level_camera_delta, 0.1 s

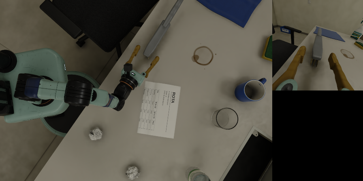R 34 944 244, 51 20 84, 85 0 -52, 70. Camera 1000, -1 99 11, 100 1 0

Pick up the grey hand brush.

R508502512500500500500
